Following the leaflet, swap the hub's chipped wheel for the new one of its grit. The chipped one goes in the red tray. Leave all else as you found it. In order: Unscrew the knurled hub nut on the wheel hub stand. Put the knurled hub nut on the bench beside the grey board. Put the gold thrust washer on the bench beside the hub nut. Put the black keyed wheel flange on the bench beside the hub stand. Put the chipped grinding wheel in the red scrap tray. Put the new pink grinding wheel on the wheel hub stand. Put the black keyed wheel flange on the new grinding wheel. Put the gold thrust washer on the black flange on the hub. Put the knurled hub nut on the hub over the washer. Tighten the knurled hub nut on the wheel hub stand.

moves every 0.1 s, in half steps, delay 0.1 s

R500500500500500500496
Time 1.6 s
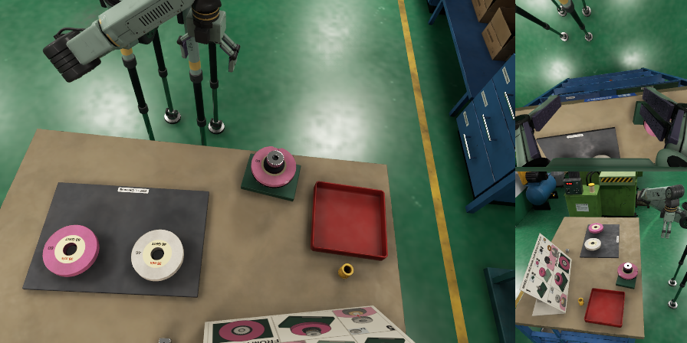C561 R484686434500600500597500478120e407667413

R500500500500510500500
R502500499500526500492
R503500497500536500500
R504500494500540500493
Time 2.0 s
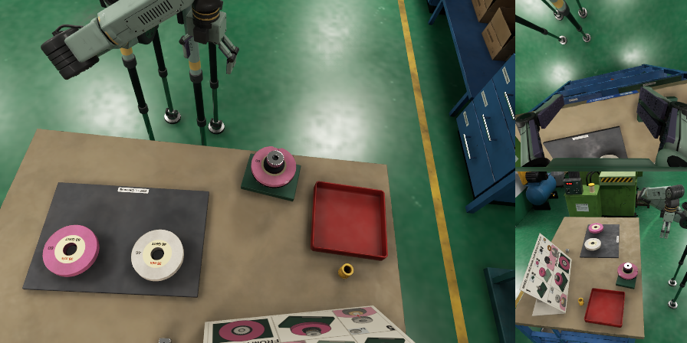C561 R484686434500600500593500463111e405664414

R504500494500540500500
R506500493500538500494
R509500490500540500500
R511500485500540500494
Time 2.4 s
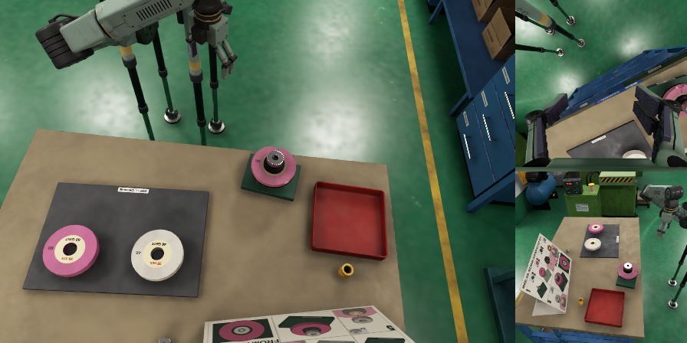C561 R485686433500600500578500438102e404660417

R511500485500540500500
R513502484499540498494e501488508
R515502483499540498500e508498499
R516502481500540500494e516512487
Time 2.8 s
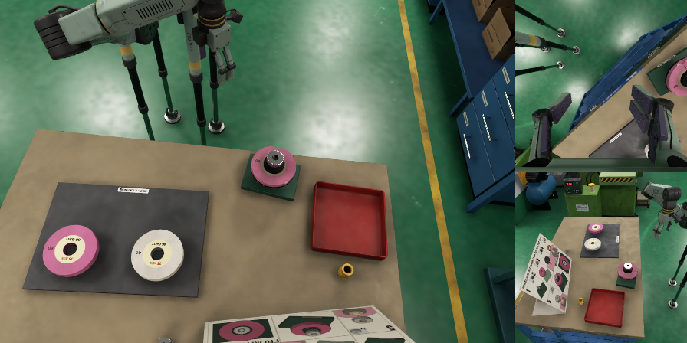C561 R488686429500600500557500418093e404657419

R516502481500538500500e519512488
R515502479500538500494e512500498
R517502478500540500500e508490505
R519502478499540498494e517504495
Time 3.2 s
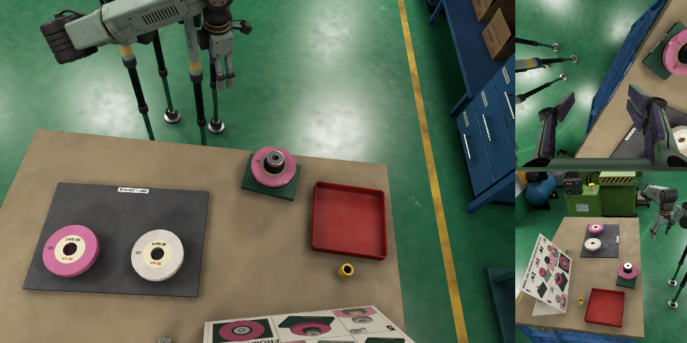C561 R491686425500600501535501406084e407658418

R520506475498538501500e520512490
R520506475500540500494e517504495
R520504475500540500500
R522504474497540499494e514494503
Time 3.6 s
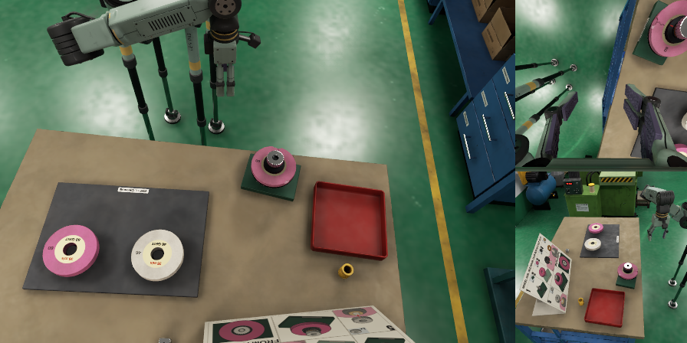C561 R496688420500600501502501400075e411658417

R521506472497538499500e518500497
R523506472500538500494e521506494
R523506472500540500500e524506495
R523506472500538500500e521502498
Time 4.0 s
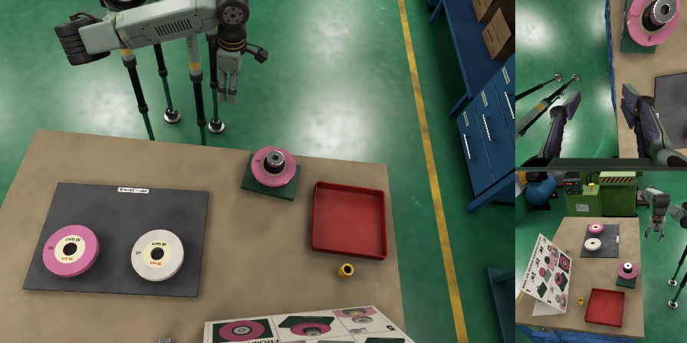C561 R501689414500600500473500404066e416658417

R523506472499538498500e520498501
R523506472499540498500e525510492
R523506472498540501500e528518489
R525506471500540500500
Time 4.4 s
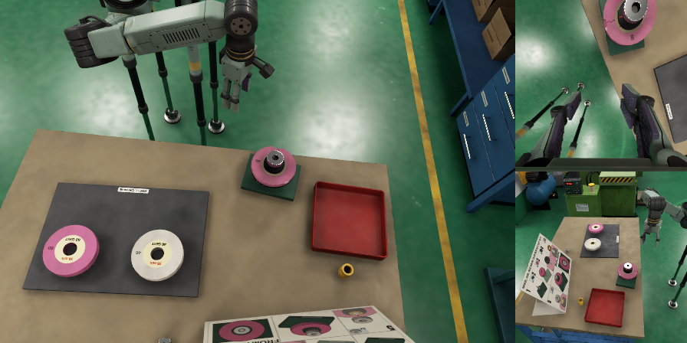C561 R505690408500600501450500413066e420659416

R525508471500538500500
R525508471497538499500
R525508471497540499500
R523508472500540500500
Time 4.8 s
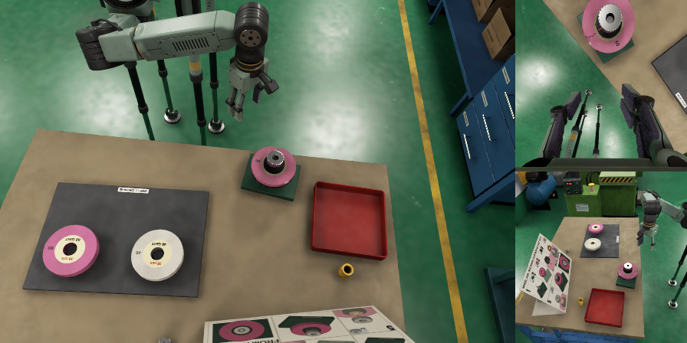C561 R511692401500600500425500434066e427660416

R523508472500540500500
R523508472498540501500
R523508472497538499500
R525508471499538498500
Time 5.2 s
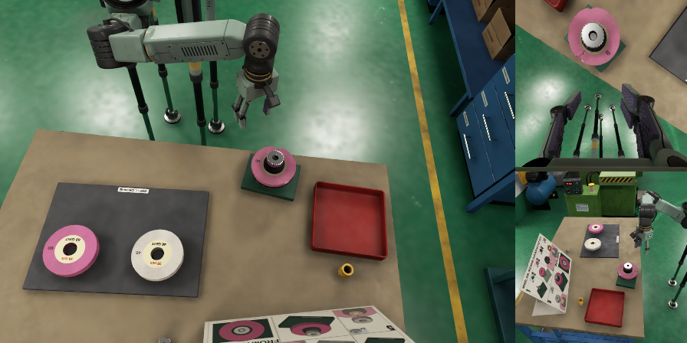C561 R516693395500600500409500458066e433660417

R523508472499540498500
R523510472500540500500
R522510474498540501500
R520508475498538501500
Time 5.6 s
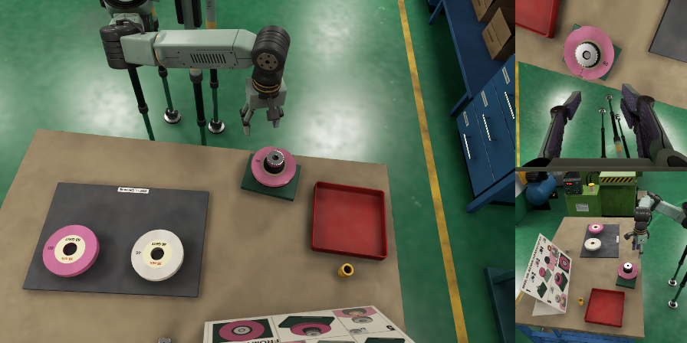C561 R521695389500600500401500486066e439660417

R519508478499540498500
R519510478499540498500
R517510478500538500500
R515508479500538500500
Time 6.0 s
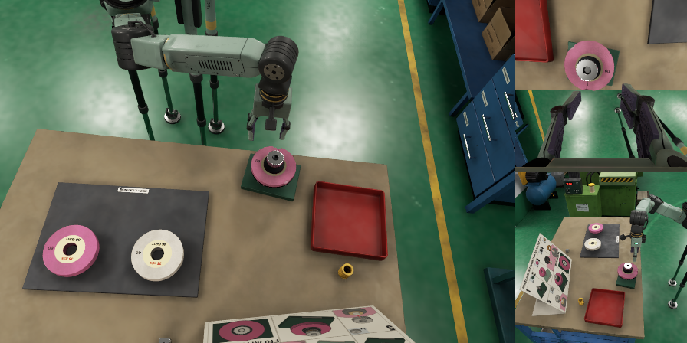C561 R525697385500600501401500515066e445662418

R514508480498540501500
R514508482498540501500
R515508483500540500500
R511508485499540498500
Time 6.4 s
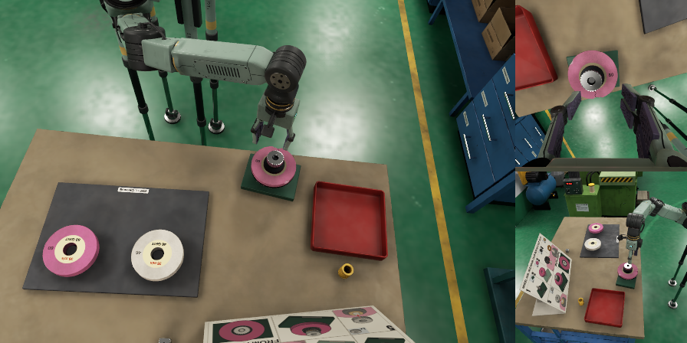C561 R528699381500600501409499542066e450663419

R510508487499540498500
R508506488498538501500
R509506490500540500500
R510506492500540500500
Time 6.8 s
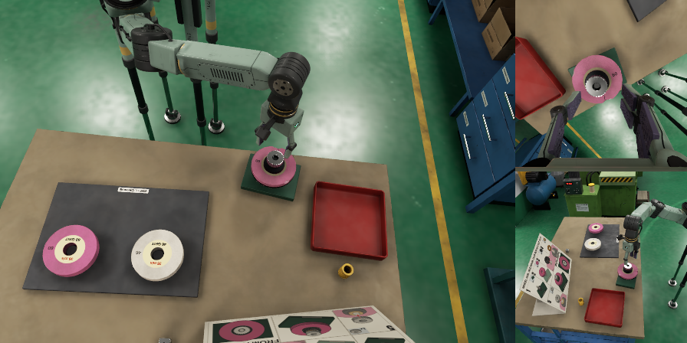C561 R530700378500600500426500567066e454664420

R506506493500538500500
R505504496500540500500
R503504497500540500500
R501504497500540500500
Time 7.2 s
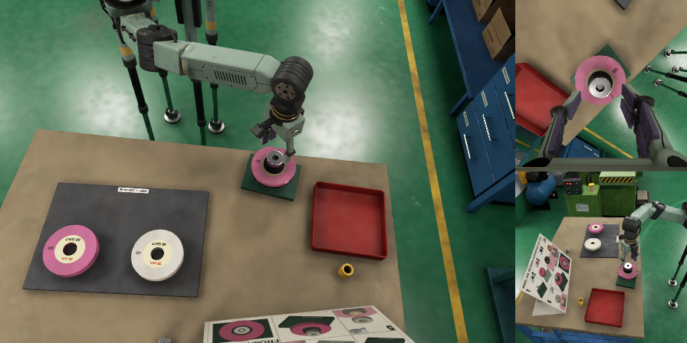C561 R531701377500600500448500585066e456665421

R499504498500540500500
R500502500498538501500
R500500500498538501500
R502500499500540500500
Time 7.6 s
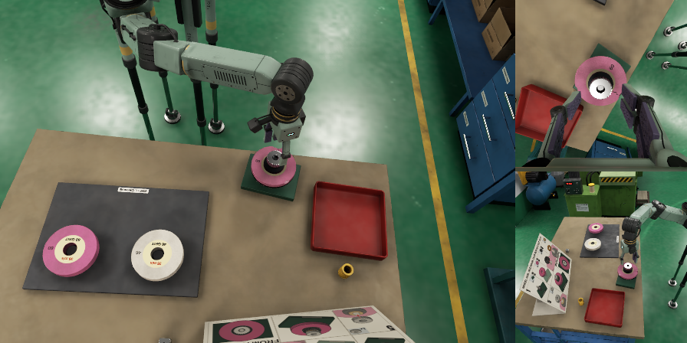C561 R531702377500600500474500597066e455664421

R500500500500530500500
R500500500
hold
hold
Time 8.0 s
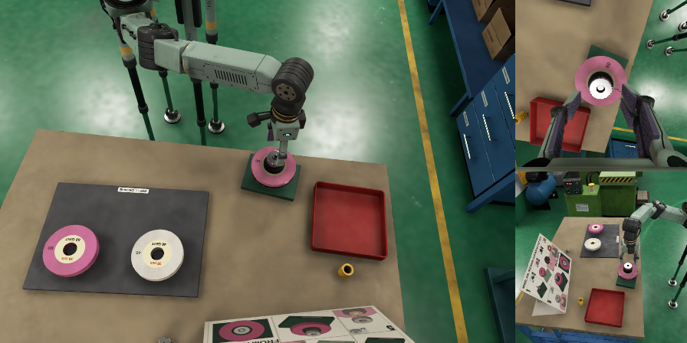C561 R531702377500600500487500599066e456664421

R500502500
R500506500
R500510500
R500516500
R498522501
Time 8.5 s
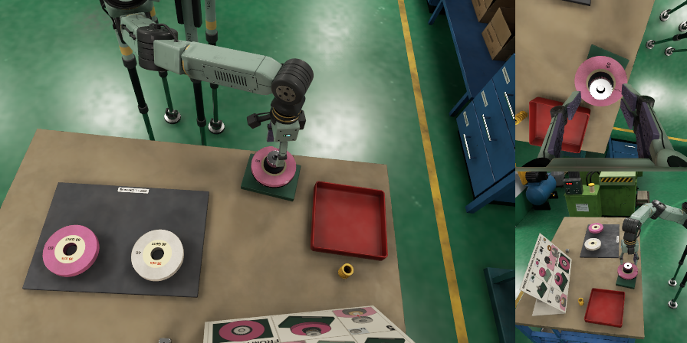C561 R531703377500600500487500599066e455665421

R498526501
R500526500
R500526500
R500524500
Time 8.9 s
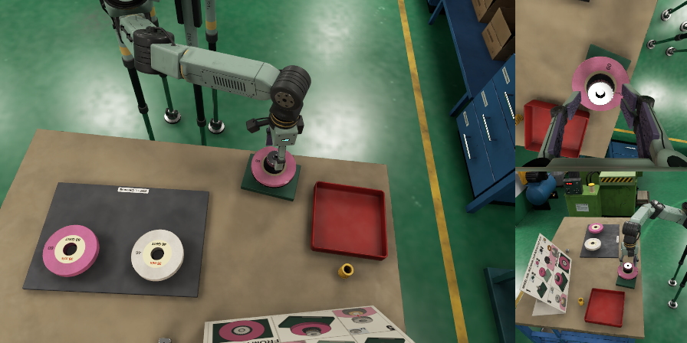C561 R531709377500600500487500599066e453666419

R498518501
R500512500
hold
R500502500
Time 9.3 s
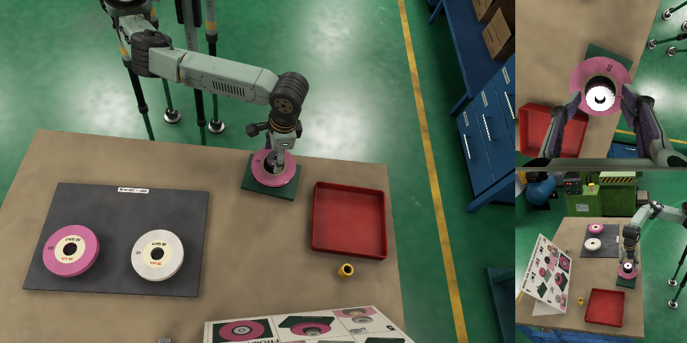C561 R531712377500600500487500599066e452667418

R500500500500500500460
R500500500500500500460
R500500500500500500460
R500500500500500500460
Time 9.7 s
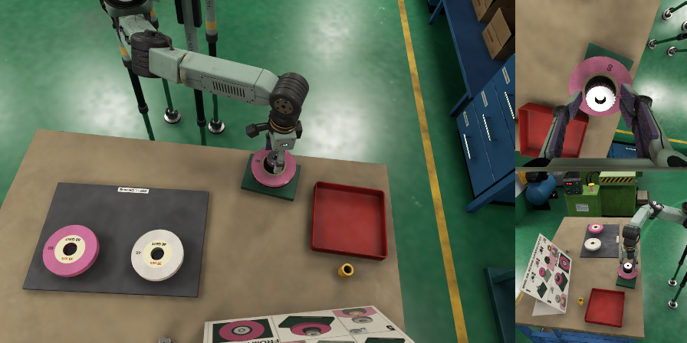C561 R531712377500600500487500599055e452667418

R500500500500500500460
R499500503502500499460
R499500503502500499490
R499500503500500500490
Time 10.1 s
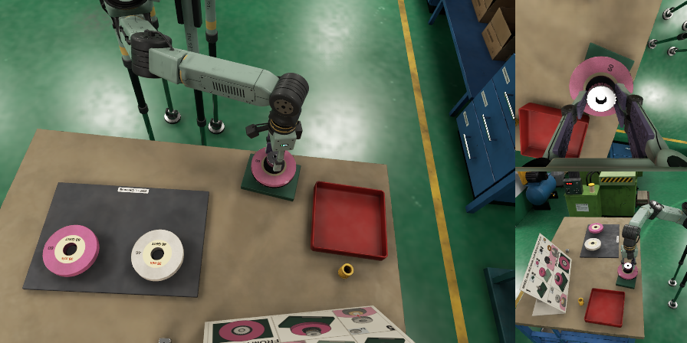C561 R531712377500600500487500599045e451667418

R499500503501500502490
hold
hold
hold
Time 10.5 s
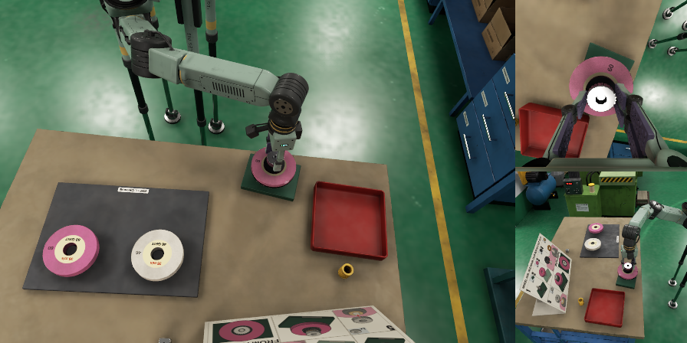C561 R531712377500600500487500599044e451667418

hold
R499500503500492500500
R499500503500484500500
R501500502502472499500
R501500504503464501500
R501500504501458502500
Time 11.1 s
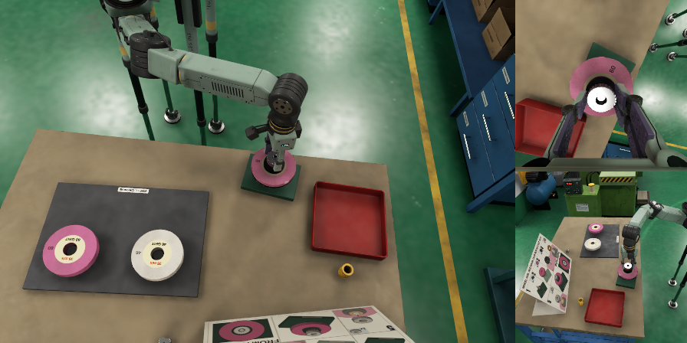C561 R530712376500600500474501597044e451667417

R501500504500456500500
R501500504502458499500
R501500504502458499500
R501500504502458499500
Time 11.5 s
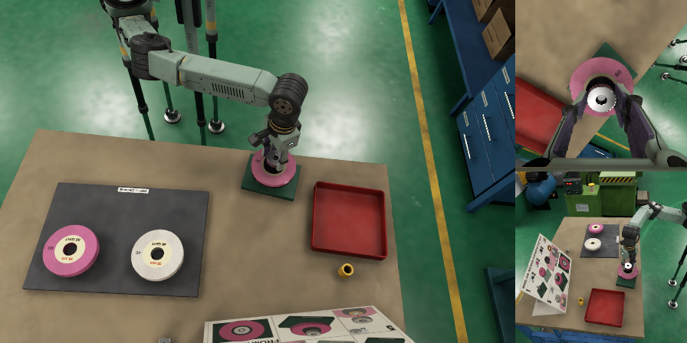C561 R530712376500600500447500585044e451668417

R501500504500458500500
R501500504500458500500
R501500504500458500500
R501498504502458499500
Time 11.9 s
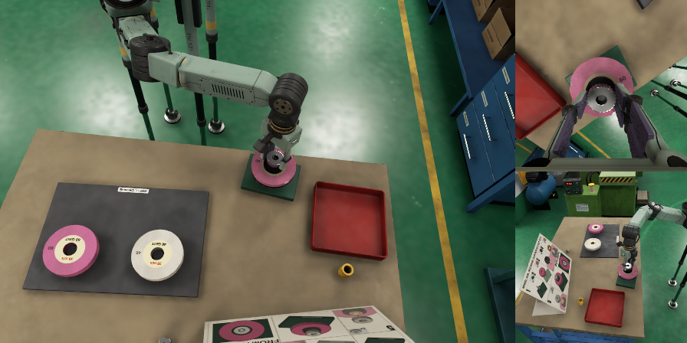C561 R530712376500600499424501565044e451669417

R501498504503458501500
R501498504501458502500
R501498504500458500500
R500498504500458500500
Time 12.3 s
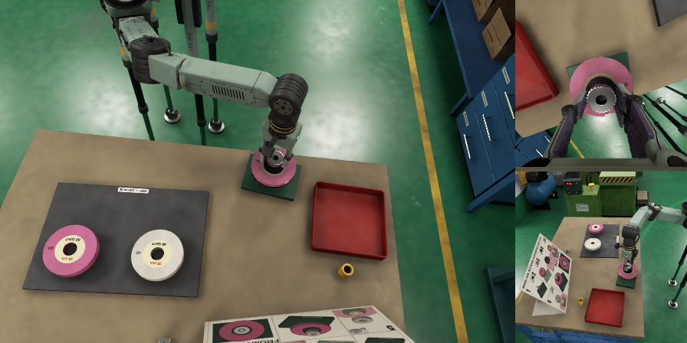C561 R530712376500600499408500540044e451670416

R500498504500458500500
R500498504502458499500
R500498504502458499500
R500498504500458500500
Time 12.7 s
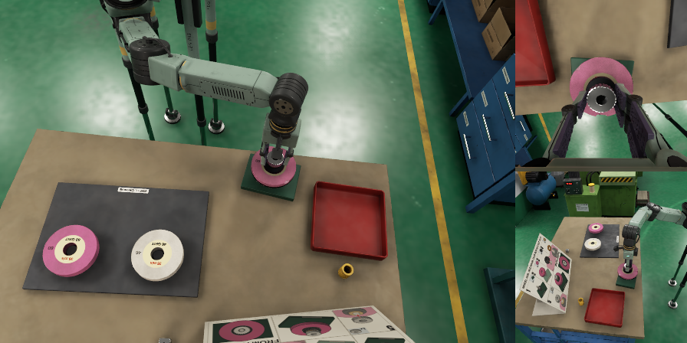C561 R531712376500600500401500511044e451671416

R500498504500458500500
R500498504501458502500
R500498504503458501500
R500498504501458502500
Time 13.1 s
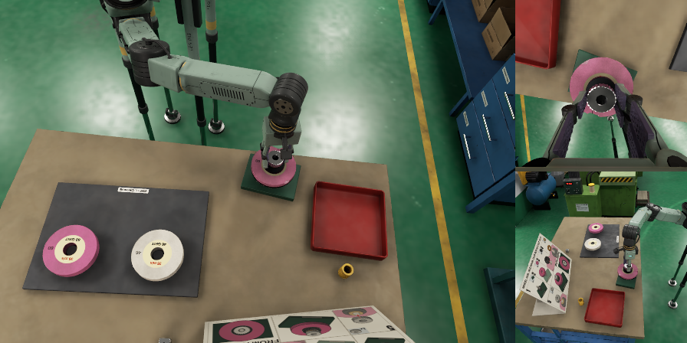C561 R531712376500600499402500483044e451671416

R499498503501458502500
R499498503500466500500
R499498503500476500500
R499498503501488502500
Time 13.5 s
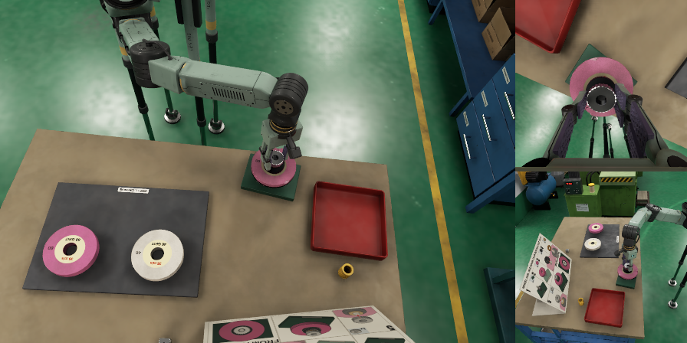C561 R531712377500600499409500458044e451672415

hold
hold
R499498503500484500500
R499496503500464500500
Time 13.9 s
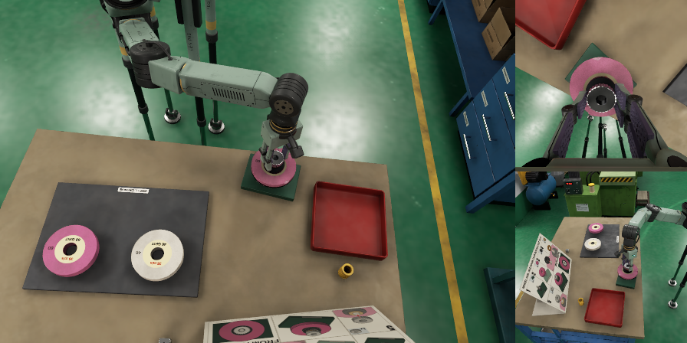C561 R531712377500600500411500454044e451672415

R499496503500438500500
R499496503501420502500
R499496503501410502500
R499496503500408500500
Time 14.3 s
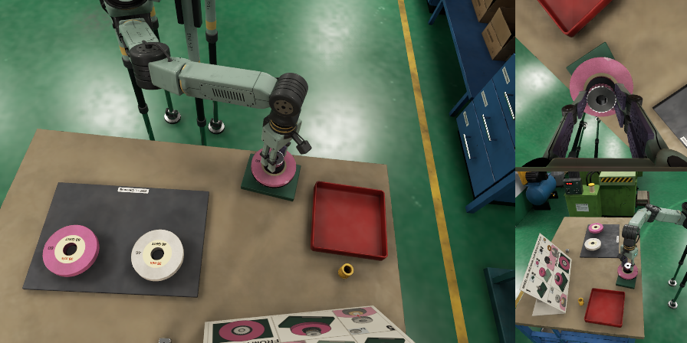C561 R531712377500600500442500419044e452673415

R499498503500406500500
R501498502500408500500
R501498502500408500500
R500498500500408500500
